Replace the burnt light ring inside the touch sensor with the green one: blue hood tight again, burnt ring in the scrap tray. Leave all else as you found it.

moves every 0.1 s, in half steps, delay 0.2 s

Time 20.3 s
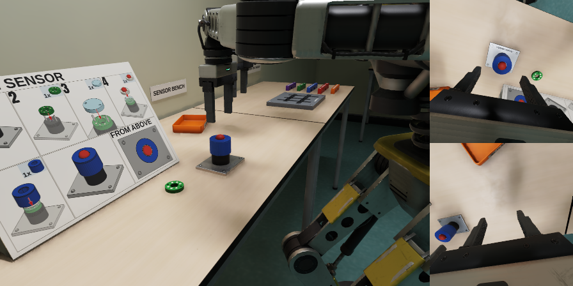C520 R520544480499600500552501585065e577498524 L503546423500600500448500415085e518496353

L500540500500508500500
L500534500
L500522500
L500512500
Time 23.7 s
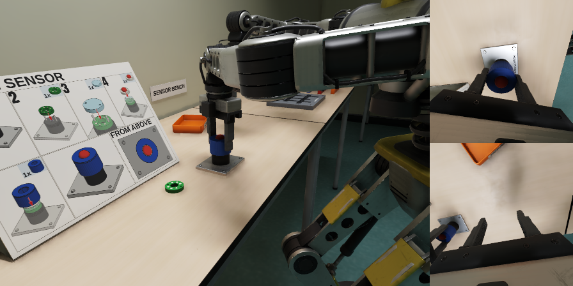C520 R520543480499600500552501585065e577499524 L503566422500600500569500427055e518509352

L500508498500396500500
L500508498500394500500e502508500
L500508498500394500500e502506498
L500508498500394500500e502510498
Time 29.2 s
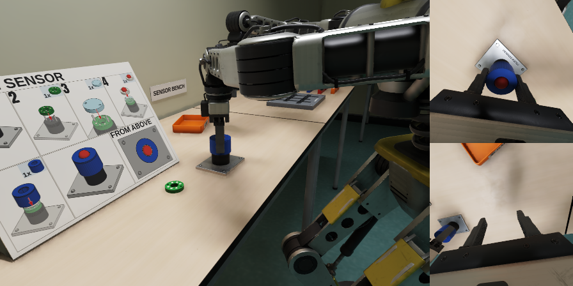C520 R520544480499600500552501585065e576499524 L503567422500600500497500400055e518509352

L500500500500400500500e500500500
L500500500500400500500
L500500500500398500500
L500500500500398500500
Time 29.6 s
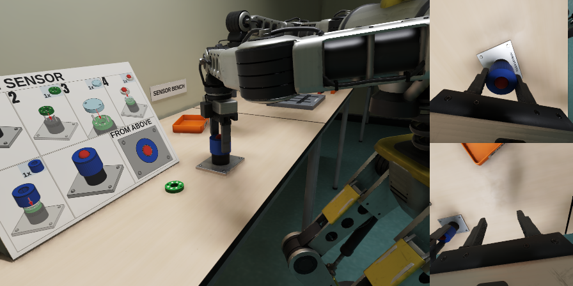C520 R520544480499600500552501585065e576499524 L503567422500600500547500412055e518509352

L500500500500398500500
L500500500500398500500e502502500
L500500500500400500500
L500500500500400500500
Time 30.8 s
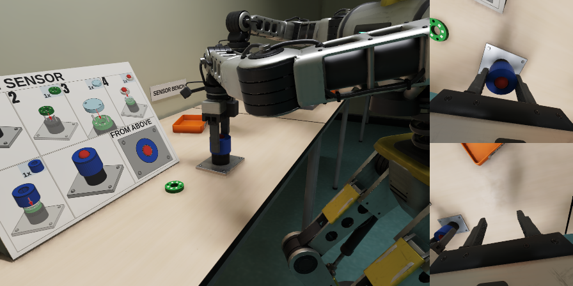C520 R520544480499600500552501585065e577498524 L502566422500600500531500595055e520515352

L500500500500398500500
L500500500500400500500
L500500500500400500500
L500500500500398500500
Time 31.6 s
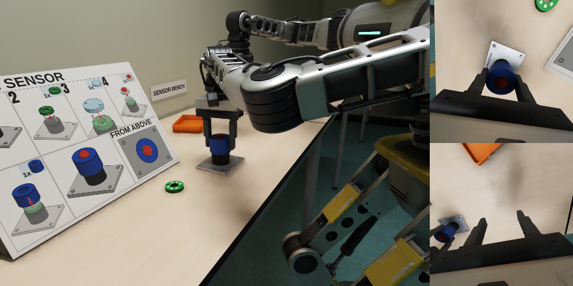C520 R520544480499600500552501585065e577498524 L502566422500600500405500532055e521520353

hold
L500500500500500500500
L500500500500500500514
L500500500500502500513
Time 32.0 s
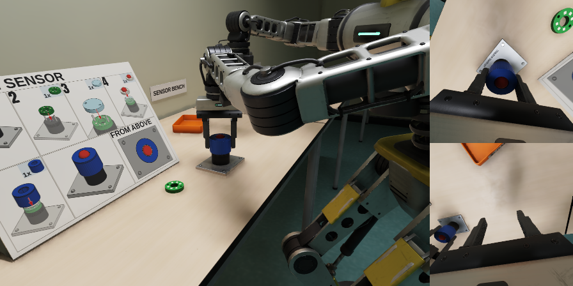C520 R520544480499600500552501585065e577498524 L502566422500600500400500507055e521521353

L500500500500510500500
L500500500500546500500
L500500500500582500500
L500500500500598500500
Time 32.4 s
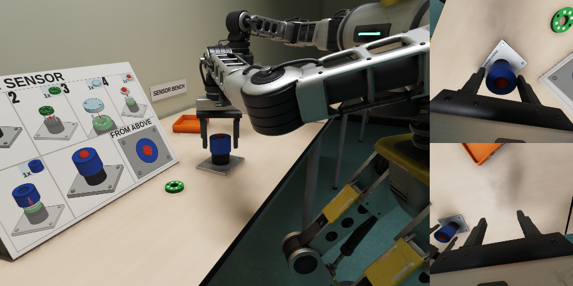C520 R520544480499600500552501585065e577498524 L502566422500600500400500510068e521521353

L500500500500600500500e495482495
L500500500500600498500e495480495
L500500500500600498500
L500500500500600500500
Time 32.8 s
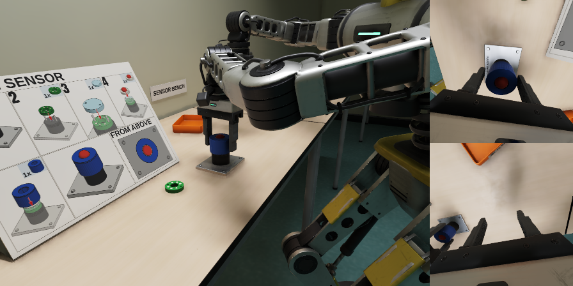C520 R520544480499600500552501585065e577498524 L502566422500600500430500571068e520518353

L500498500500600500500
L500500500500600500500
L498502500500600500500
L500500500500600500500e496484497
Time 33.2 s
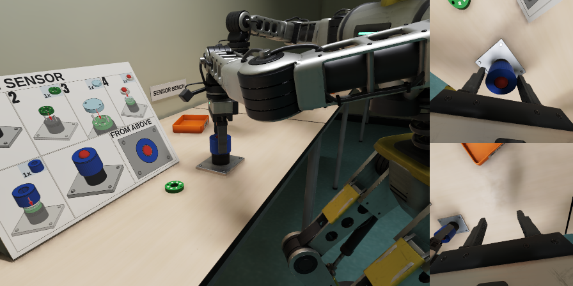C520 R520544480499600500552501585065e577498524 L502566422500600500499500600068e520516352

L500498500500600500500e496482497
L500500500500600500500e498488498
L500500500500600500500
L500500500500600500500
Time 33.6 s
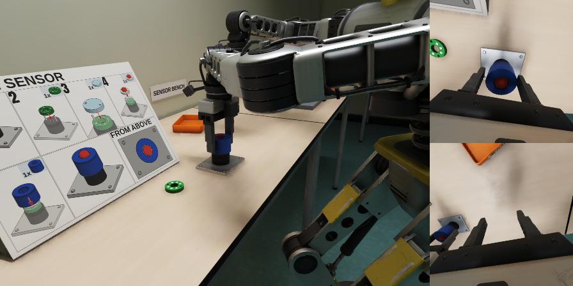C520 R520544480499600500552501585065e577498524 L503566423500600500569500572068e519513352

L500500500500600500500
L500500500500600500500
L500500500500602500500
L500500500500602500500e498488500
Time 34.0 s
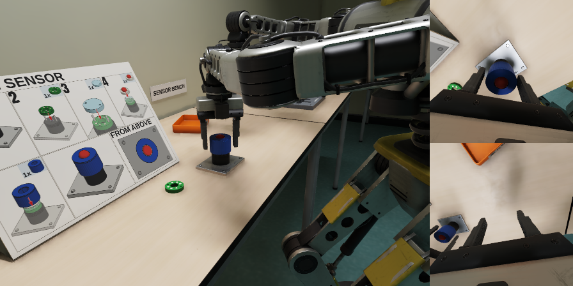C520 R520544480499600500552501585065e577498524 L503566423500600500600500504068e519511352

L500500500500600500500e498486500
L500500500500600500500e498492500
L500500500500600500500e498494500
L500500500500600500500e500494500
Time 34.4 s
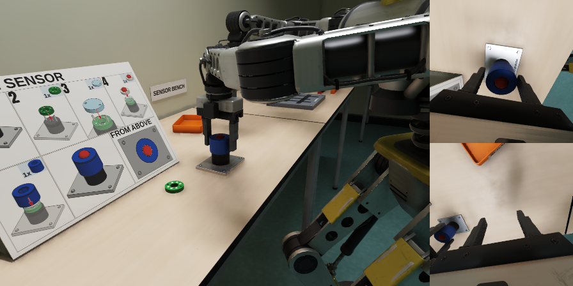C520 R520544480499600500552501585065e577498524 L503566422500600500574500432068e519509352

L500498500500594500478e500494500
L500500500500560500500
L500502500500526500500
hold
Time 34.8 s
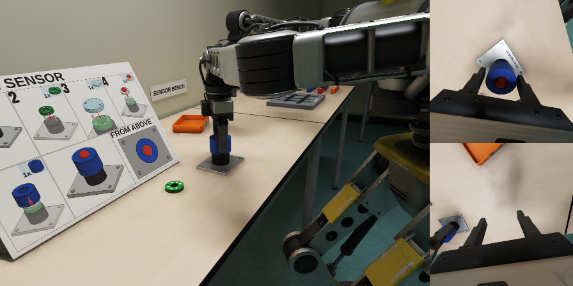C520 R520543480499600500552501585065e577498524 L503566422500600500507500400055e518508352

hold
L500502500500456500500
L500502500500414500500
L500502500500400500500
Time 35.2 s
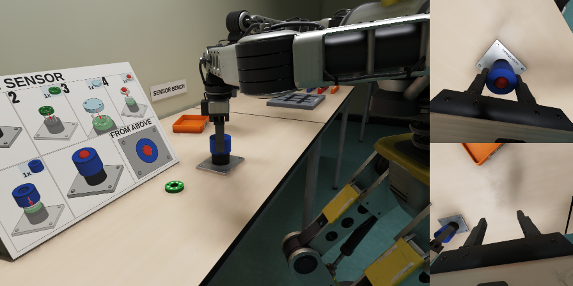C520 R520544480499600500552501585065e577498524 L503566422500600500496500400055e518508352

L500502500500398500500e500502498
L500502500500396500500
L500502500500396500500
L500502500500398500500
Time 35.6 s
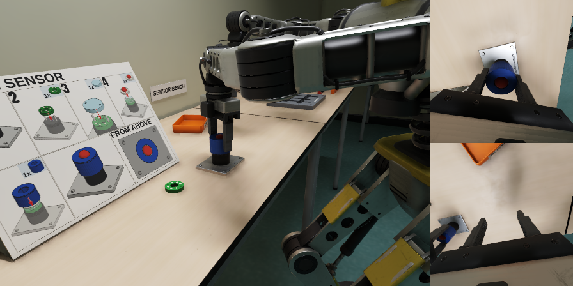C520 R520544480499600500552501585065e577498524 L503566422500600500561500421055e518509352

L500502500500398500500
L500502500500398500500e500504500
L500502500500398500500e500502500
L500502500500398500500
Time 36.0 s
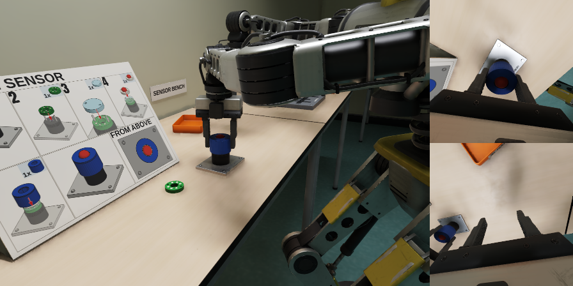C520 R520544480499600500552501585065e577498524 L503566422500600500599500488055e519511352

L500500500500396500500
L500500500500396500500
L500500500500398500500
L500500500500400500500e502506500
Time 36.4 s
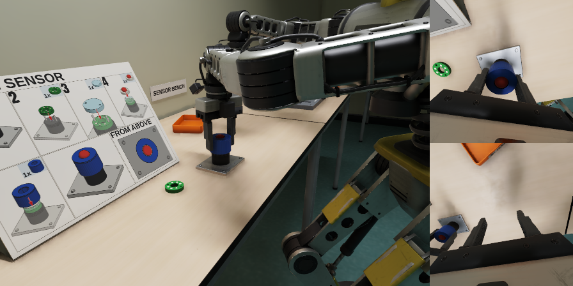C520 R520544480499600500552501585065e577498524 L503566423500600500579500561055e519512352

L500500500500400500500e502504500
L500500500500398500500e502508502
L500500500500398500500e502512502
L500500500500400500500e504512503
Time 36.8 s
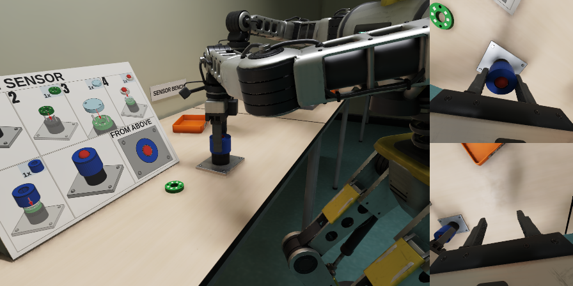C520 R520543480499600500552501585065e577498524 L502566422500600500513500599055e520514352

L500500500500400500500e504512503
L500500500500398500500e504512503
L500500500500398500500e504514503
L500500500500398500500e504514503
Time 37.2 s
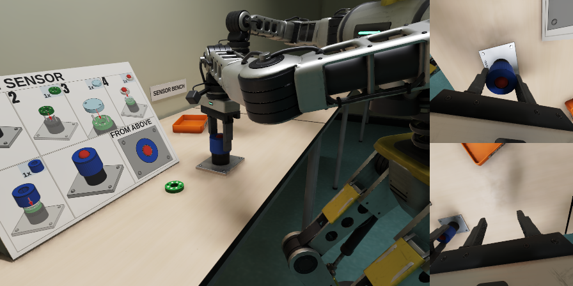C520 R520544480499600500552501585065e577498524 L502566422500600500440500580055e520517353

L500500500500406500500e504512503
L500500500500442500500
hold
hold
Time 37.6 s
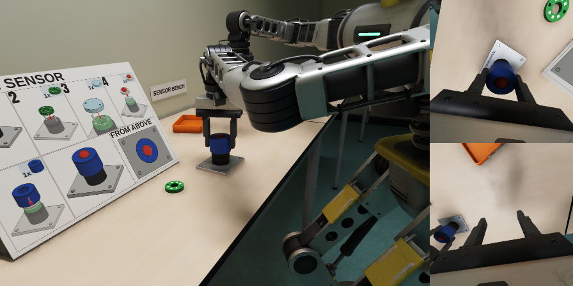C520 R520544480499600500552501585065e577499524 L502566422500600500401500517055e521520353

L500500500500500500500
L500500500500500500515
L500502500500502500513
L500502500500510500500
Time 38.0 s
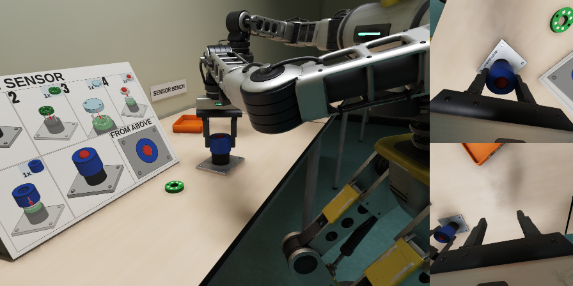C520 R520544480499600500552501585065e577498524 L502566422500600500400500508055e521520353

L500500500500546500500
L500498500500582500500
L500500500500596500500
L500500498500600500500
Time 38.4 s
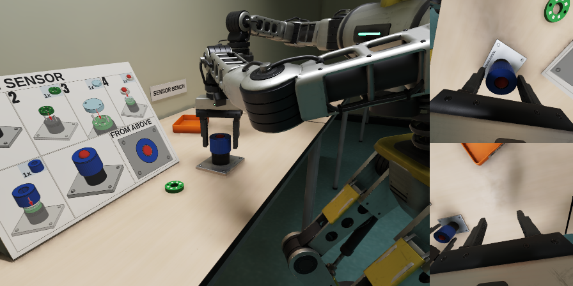C520 R520544480499600500552501585065e577498524 L502566422500600500405500532068e521520353

L500500500500600500500e494482497
L500500500500600500500e496480499
L500500500500600500500e496486499
L500500500500600500500e496488499
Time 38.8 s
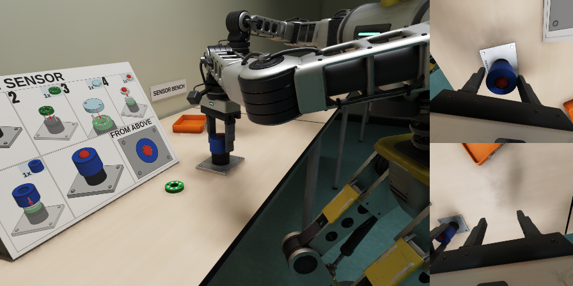C520 R520544480499600500552501585065e577499524 L502566422500600500454500589068e520517352

L498500500498600500500
L500498500500600500500
L502502500500600500500
L500500500500600500500
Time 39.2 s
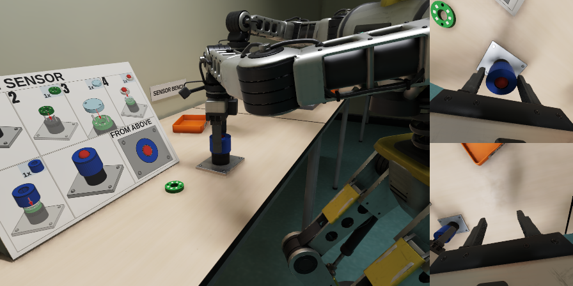C520 R520543480499600500552501585065e577498524 L502566423500600500529500596068e519514352

L500500500500600500500
L500500500500600500500e498486500
L500500500500600500500e498484500
L500500500500600500500e498488502
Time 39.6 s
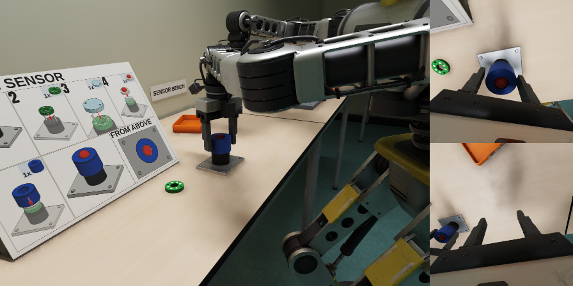C520 R520544480499600500552501585065e577498524 L503566422500600500588500548068e519513352

L500500500500600500500
L498500500500600500500
L500500500500600500500
L500500500500600500500
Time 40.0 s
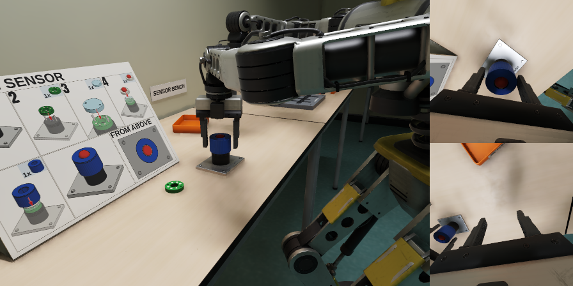C520 R520544480499600500552501585065e577498524 L503566422500600500596500474068e519510352

L500498500500600500500
L500498500500600500500e498488500
L500500500500600500500e498488500
L500500500500594502478e498490500
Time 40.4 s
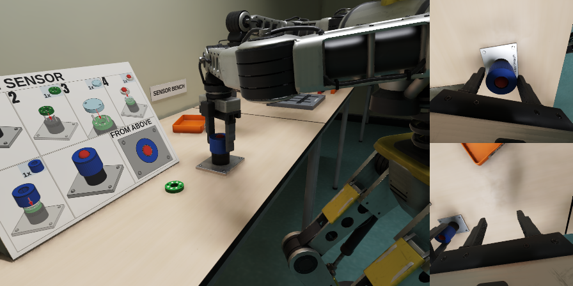C520 R520544480499600500552501585065e577498524 L503566422500600500551500414068e519509352

L500500500500560500500e500496500
L500500500500526500500
hold
hold
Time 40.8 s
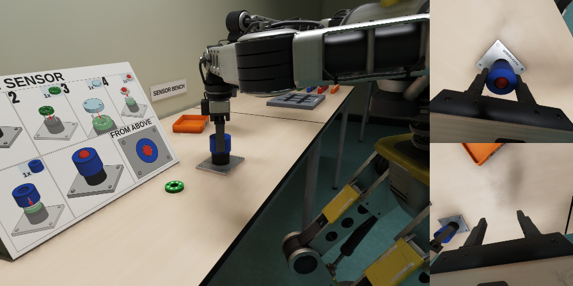C520 R520543480499600500552501585065e576498524 L503566422500600500497500400055e518507352

hold
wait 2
L500500500500456500500
L500500500500414500500
L500500500500400500500
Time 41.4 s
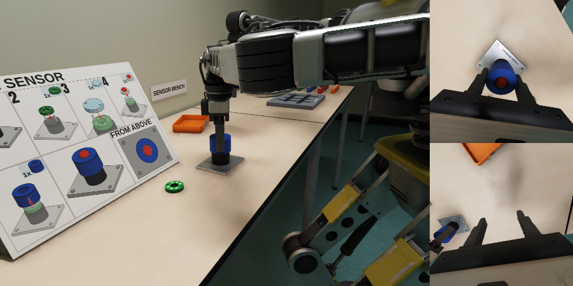C520 R520544480499600500552501585065e577498524 L503566422500600500500500400055e518507352

L500500500500398500500
L500500500500398500500e500502500
L500500500500400500500
L500500500500400500500
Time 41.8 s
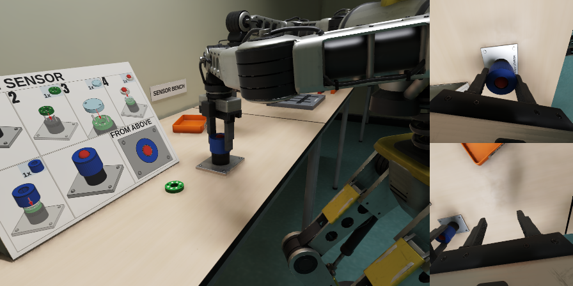C520 R520544480499600500552501585065e577498524 L503566422500600500570500428055e519509352

L500500500500398500500
L500500500500398500500e500504500
L500500500500398500500e500502500
L500500500500400500500e502506500
